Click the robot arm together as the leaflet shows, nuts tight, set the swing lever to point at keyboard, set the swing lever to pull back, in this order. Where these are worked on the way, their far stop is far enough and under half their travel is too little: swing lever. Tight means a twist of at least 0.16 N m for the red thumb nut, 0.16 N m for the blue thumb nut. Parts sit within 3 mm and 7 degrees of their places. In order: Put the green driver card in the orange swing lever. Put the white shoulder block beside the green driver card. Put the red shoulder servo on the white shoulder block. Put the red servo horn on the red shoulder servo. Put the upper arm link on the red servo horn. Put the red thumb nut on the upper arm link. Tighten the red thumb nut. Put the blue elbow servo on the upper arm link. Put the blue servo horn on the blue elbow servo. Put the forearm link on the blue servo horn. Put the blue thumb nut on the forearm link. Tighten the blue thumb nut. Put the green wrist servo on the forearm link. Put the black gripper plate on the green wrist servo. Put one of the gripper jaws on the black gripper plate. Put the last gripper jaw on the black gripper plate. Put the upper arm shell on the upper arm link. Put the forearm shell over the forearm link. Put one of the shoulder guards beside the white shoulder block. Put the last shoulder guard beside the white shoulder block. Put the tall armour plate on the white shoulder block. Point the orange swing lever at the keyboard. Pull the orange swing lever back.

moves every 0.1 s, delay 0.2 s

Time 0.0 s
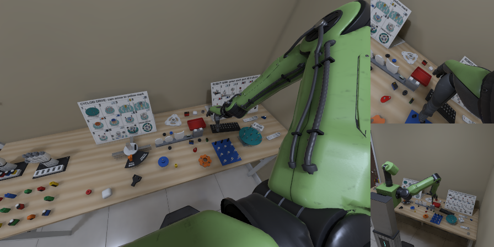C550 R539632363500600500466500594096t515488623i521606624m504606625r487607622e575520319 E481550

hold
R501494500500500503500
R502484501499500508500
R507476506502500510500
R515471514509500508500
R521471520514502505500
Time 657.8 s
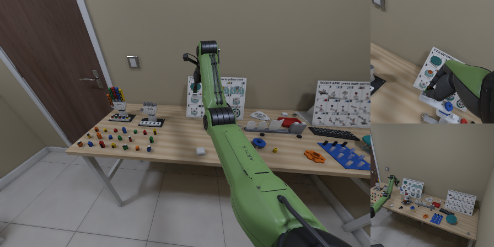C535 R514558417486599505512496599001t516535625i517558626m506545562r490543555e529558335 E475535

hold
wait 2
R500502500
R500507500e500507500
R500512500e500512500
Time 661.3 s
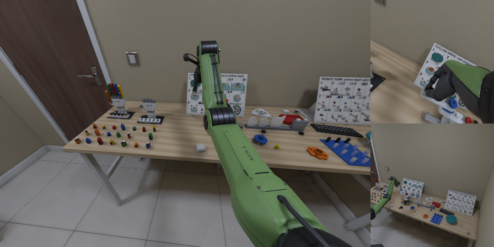C535 R515558417486599505512496599000t518536624i522557626m506545562r490543555e529558335 E475535

R498505500e499505500
R498509500e499509500
R499510501
hold
hold
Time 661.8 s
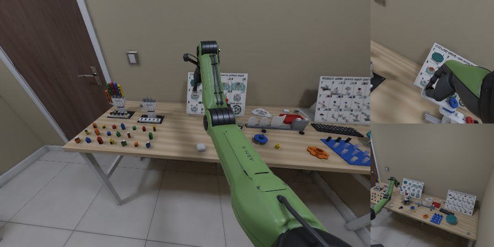C535 R515557417486599506512495599000t519536624i522557626m506545562r490543555e529558335 E475535

Rt500519493i498479491
hold
hold
R501505501
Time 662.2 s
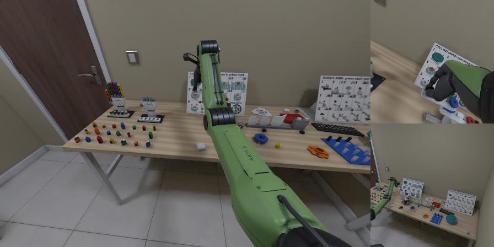C535 R514557417486599506512495599000t517536624i518557626m506545562r490543555e529558335 E475535

R501501501e500497500
R501496501e500492500
R501495501e500492500
hold
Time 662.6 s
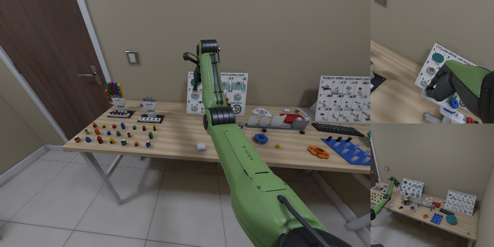C535 R514557417486599505512496599000t516536624i517557626m506545562r490543555e529557335 E475535

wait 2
Rt503518493i502482492
Rt501508497i501492497
Rt500499500i501500500
Rt501499500i501502500
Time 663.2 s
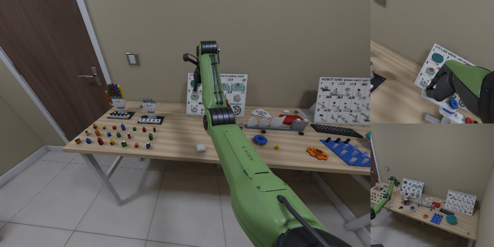C535 R514558417486599505512496599001t516535624i516557626m506545562r490543555e529558335 E475535

Rt500498500i500503500
Rt500497500i500504500
Rt500495500i499506500m500500502r500499503
Rt500496500i499504500m500499507r500499505
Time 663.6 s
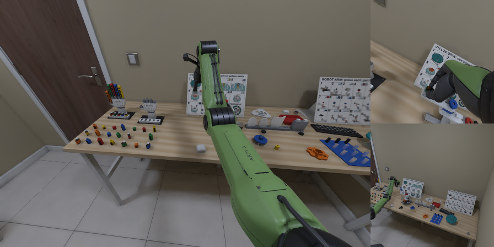C535 R514558417486599505512496599005t516532624i517561626m506545562r490543555e529558335 E475535

Rt499498500m500499505r500499506
Rm500499507r500499506
Rm500500505r500499505
R500494500i499500500m500500505
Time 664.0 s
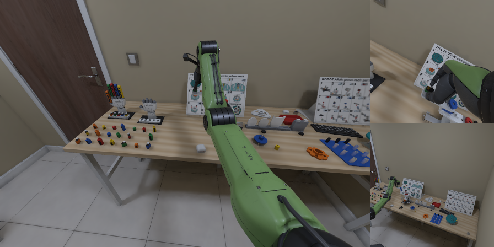C535 R514558417486599505512496599011t515529624i516565626m506543569r490541562e529558335 E475535

R500487500500500501500r500500502
R500477500500500502500r500500501
R500472499501500503500
R500477499
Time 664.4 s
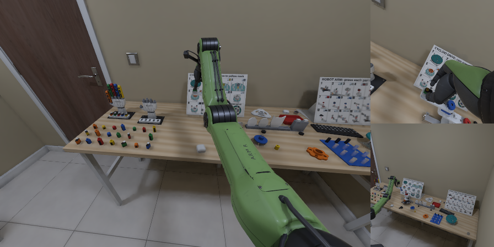C535 R514553417484599505511497599011t515529624i515565626m506543574r490541566e529553334 E475535

R500489500500500501500
hold
hold
hold
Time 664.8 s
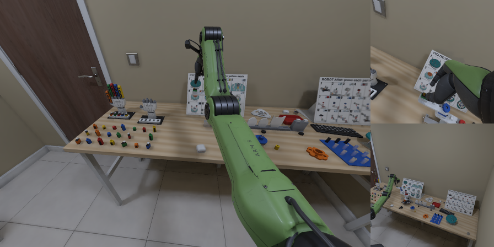C535 R515547417482598505511496599011t515529624i515565626m506543574r490541566e529547334 E475535

Rt500498500i500503500m500500502
Rt500488502i500514502m499500514
Rt500473502i502525502m498515537
Rt500466499i505531499m498548547
Rt500472496i505524496m499559533
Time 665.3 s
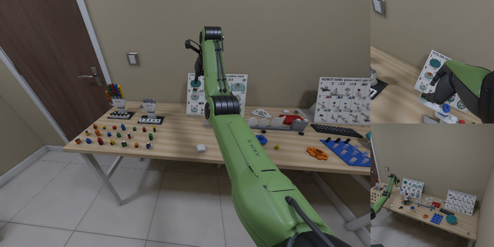C535 R515547417482598506511496599023t515521626i515575628m506542584r490541566e529547334 E475535

Ri507514496m502541511
Rm502521500
hold
hold
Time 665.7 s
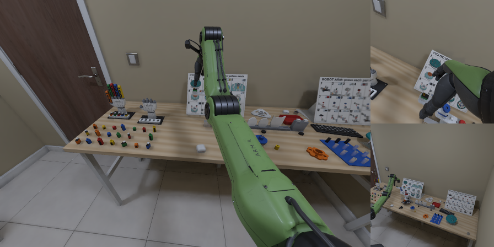C535 R515547417482598506511496599096t515489623i522601626m505600625r490541566e529547334 E475535

hold
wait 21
R499498500e500499500
R499493500e500494500
R500487500e500488500
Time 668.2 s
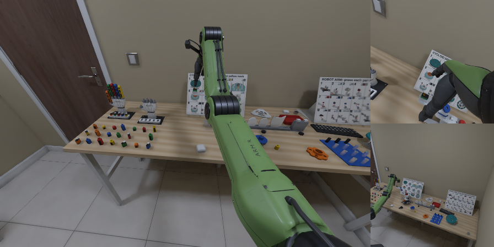C535 R515547417482598506511496599096t515488623i524601626m506606625r490541566e529547334 E475535

R500482499e500483500
R500477500e500478500
R500473500e500473500
R499471500e500471499
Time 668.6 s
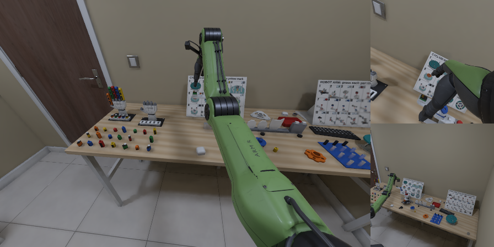C535 R515547417482598506511496599096t515488623i524602626m506606625r490541566e529546334 E475535

R499472500e500473500
R499474500e500475500
R500476500e500477500
R500477500e500478500
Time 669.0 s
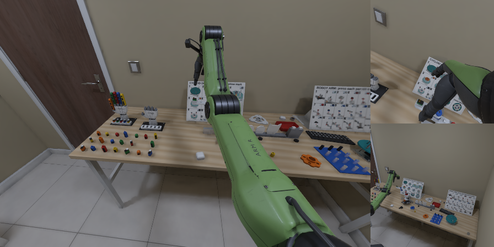C535 R514546417482598506511496599096t515488623i524602626m506606625r490541566e529545334 E475535

R500477500e500478500
R500475500e500476500
R500476500e500476500
R499476500e500477500
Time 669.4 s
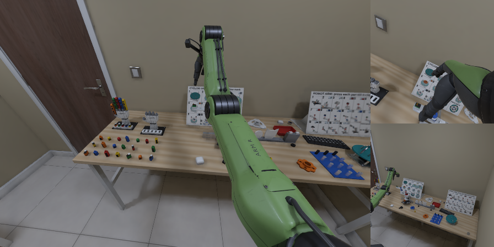C535 R514546417482598506511496599096t515488623i524602626m506606625r490541566e529545334 E475535

R499476500e500477500
R499477500e500477500
R500476500e500476500
R500476500e500477500
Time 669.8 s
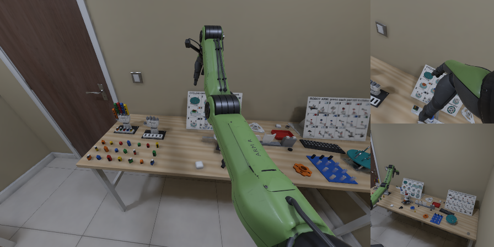C535 R514546417482598506511496599096t515488623i524602626m506606625r490541566e529545334 E475535

R500475500e500476500
R500476500e500477500
R499478501e500479500
R499483501e500483501
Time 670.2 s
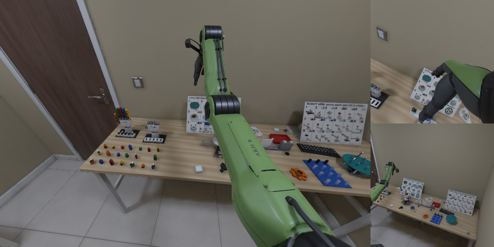C535 R515546417482598506511496599096t515488623i524602626m506606625r490541566e529545334 E475535

R499488500
R500494500i500504499e500495500
hold
hold
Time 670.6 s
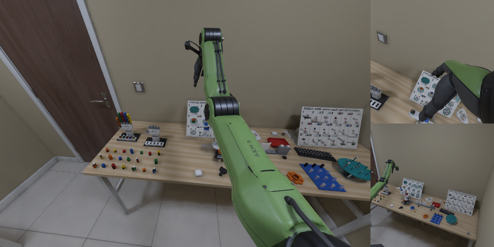C535 R514547417482598506511496599096t515488623i524602626m506606625r490541566e529547334 E475535

hold
hold
hold
hold
hold
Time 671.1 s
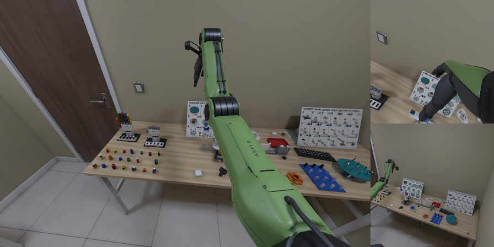C535 R514548417482598506511496599096t515488623i524606624m506606625r490541566e529548334 E475535

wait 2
R501486500500501503500t500511502i500489501m500491500
R503479502500502505500i500486501m500487500
R509500503499505504500t500509501i500489500m500487500
R513533505497508501500t500505500m500495500
R516553506496510500500t500504500m500497500
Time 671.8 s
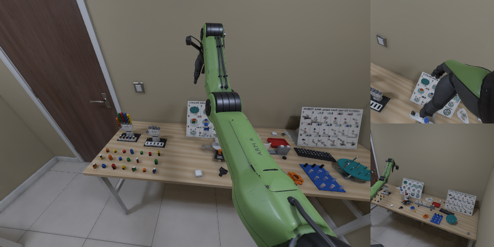C535 R515543418478597506514497599082t515497625i524593625m506595625r490541566e530543334 E475535

R516555505496510499500i500498500m500498500
R516554499496509498500t500509501i500495501m500494500r500500498
R516551494497509498500t500501500i500500501m501500500r500500501
R517551491497509497500i500502500r500500501
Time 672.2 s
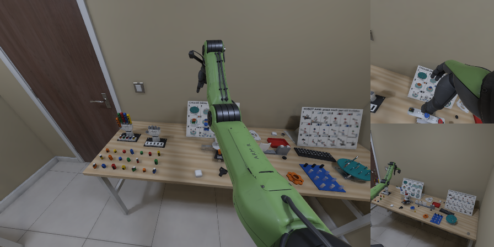C535 R522563419480598503527502596073t515502625i524590625m506590625r490541566e533561334 E475535

R517552490497509497500
R518552487497508497500m500501500
R518550484497508496500
R517548480497508496500
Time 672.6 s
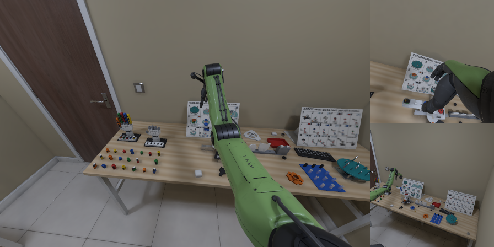C535 R529585416484599502540505592073t515503625i524591626m507591625r490541566e539580332 E475535

R517546478498508496500
R518546476498507496500
R519546474498507495500
R519543473498506495500
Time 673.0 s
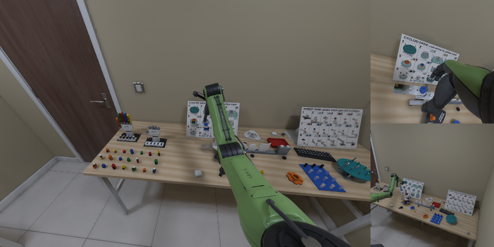C535 R536605408489599501550505586073t515503625i524591626m507591625r490541566e546598324 E475535

R518542471498506495500
R518541468498506495500
R518539465497506495500
R517536463498505495500
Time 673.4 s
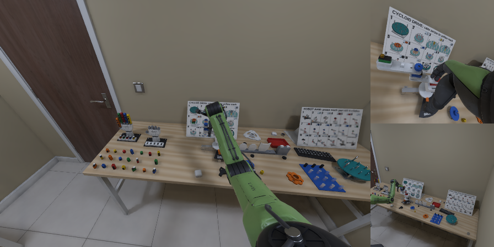C535 R545623396496600499558503582073t515503625i524591626m507591625r490541566e556611313 E475535

R517535462498504495500
R516533459498503495500
R515531458498503495500
R513533460499502496500
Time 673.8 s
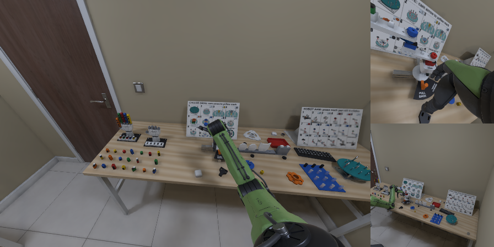C535 R552638380504600497563500577073t515503625i524591626m507591625r490541566e567620299 E475535

R511537466
R507540478500501501500
R503540490501501503500
R500534498502500504500
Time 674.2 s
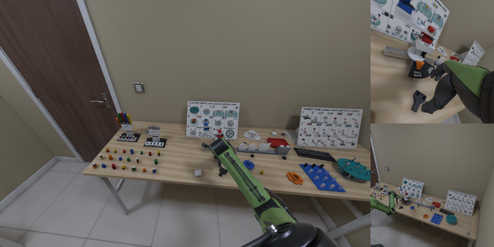C535 R558653365508600496565498576073t515503625i524591626m507591625r490541566e576624285 E475535

R499525500502500503500
R499513500501500502500
hold
hold
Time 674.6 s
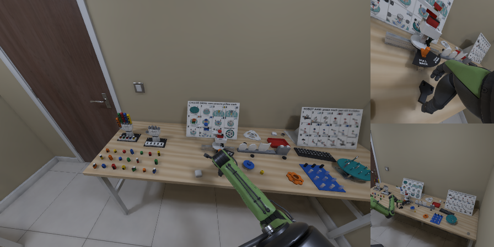C535 R558666364503600498566500576073t515503625i524591626m507591625r490541566e576626280 E475535

hold
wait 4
R500505500501499501500
R501511501
R501515500501499502500
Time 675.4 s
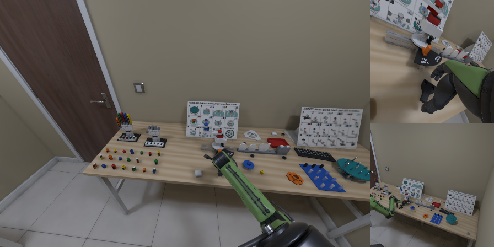C535 R558667364502600499565500576073t515503625i524591626m507591625r490541566e576627280 E475535

R500514500501500502500
R500509499501500501500
hold
hold
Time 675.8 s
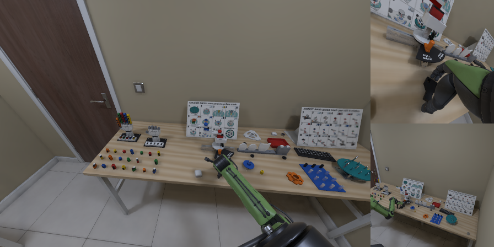C535 R558672364500600500565500576073t515503625i524591626m506591625r490541566e576627278 E475535

hold
Rt500504500i500496500m500495501
hold
Rt500504500i500496500m500495500
Rt500504500i500496500m500495500
Rt500504500i500496500m500495500
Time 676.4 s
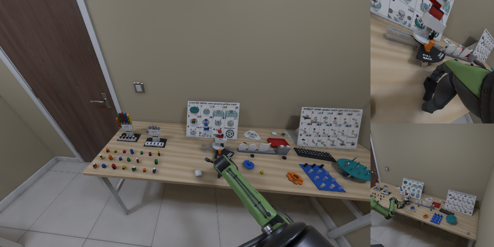C535 R558671364500600500564500576067t515506625i524587626m507588626r490541566e577627278 E475535

Rt500504500i500496500m500495500
Rt500504500i500495500m500495500
Rt500504500i500495500m500495500
Rt500499500i500501500m500495500
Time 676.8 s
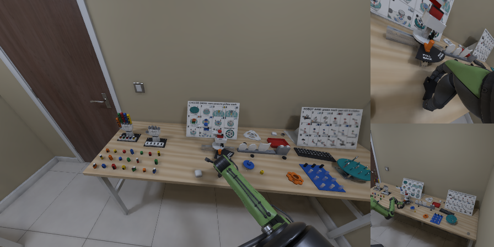C535 R558672364500600500565500576057t515510625i524582626m507583625r490541566e577627278 E475535

Rt500501500i500499500m499500500
Rt500506500i500497500m499499500r500500499
Rt501512499i500495499m500497499r500500497
Rt501513499i499494499m500495499
Rr500500497
Ri499493500m500493499r500500497
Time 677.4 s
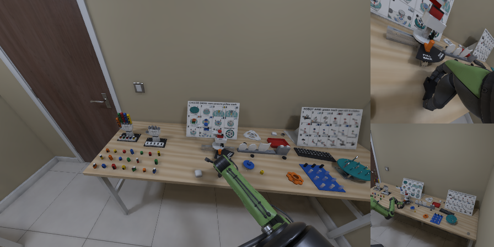C535 R558672364500600500565500576055t515512624i524582625m506582625r490541564e577627278 E475535

hold
Rr500500497
hold
Rt500512499r500501497
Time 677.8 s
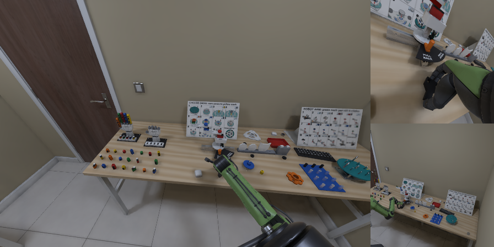C535 R558672364500600500565500576055t515512624i523581625m506581625r490541561e577627278 E475535

R500495501
R499485501499500498500
R499470502498500496500r500501498
R500457502497500494500
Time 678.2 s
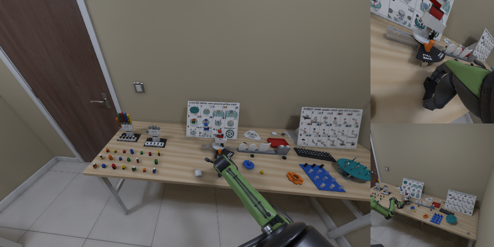C535 R558670364500600500565500576055t515512624i523581626m506581625r490542558e577627279 E475535

R509458506499499492500
R524470515503497491500
R538485522508494490500
R545494526511492491500
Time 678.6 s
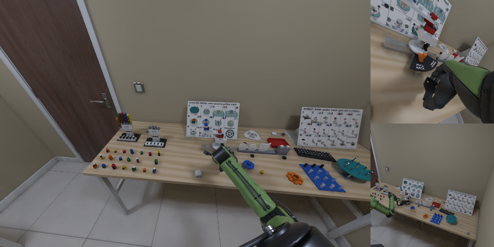C535 R561655366510600499564495577055t515512624i523581626m506581625r490542556e580622285 E475535

R546497526512490491500
R545495526512488491500
R542492525511486491500
R538489523510485492500
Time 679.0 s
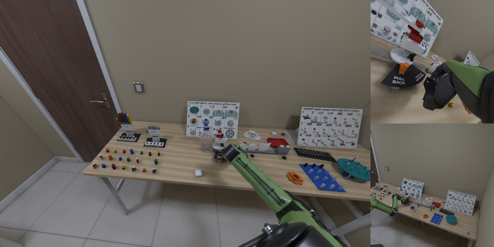C535 R579652377522596515552476582055t515512624i523581626m506581625r490542556e593612283 E475535

R534487521509484493500
R530485519508483493500
R524484517506482494500
R520482516504481494500
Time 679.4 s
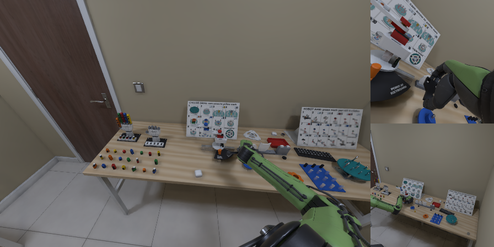C535 R595647387527591533530460587055t515512624i523581626m506581625r490542556e604598282 E475535

R516482514503481495500
R511482511502482496500
R507482509500481496500
R503483507499481496500
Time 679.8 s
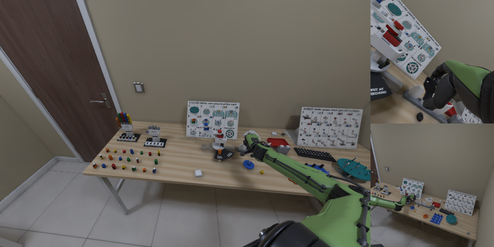C535 R603640394523586545502454589055t515512624i523581626m506581625r490542556e611583284 E475535

R500483506498481497500
R497484504496481498500
R495484502495482498500
R493485500494482498500
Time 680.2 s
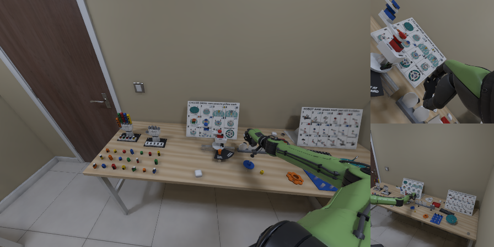C535 R603633397515586548476456586055t515512624i523581626m506581625r490542556e612570288 E475535

R491485498493482498500
R489486496492482498500
R487486495492483498500
R486487493491483498500
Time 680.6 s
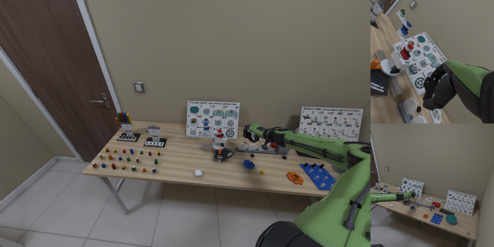C535 R600627397505590543452465580055t515512624i523581626m506581625r490542556e610557294 E475535

R485487492490483498500
R484487490489484499500
R484488490488485499500
R484488489487485498500
